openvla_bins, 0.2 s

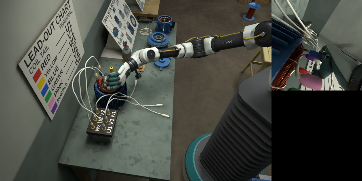R -151 -37 955, -98 19 0, 14 72 -68, 13, tips 17 27 106, 17 67 108, 7 44 71, -10 41 62, -21 39 56. Base. Camera 911, 0 -64 -77

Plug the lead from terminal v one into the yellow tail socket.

132 127 127 128 128 128 34 128 128 128 128 128 127 128 128 128 128 128 128 128 128 128 128 128 128
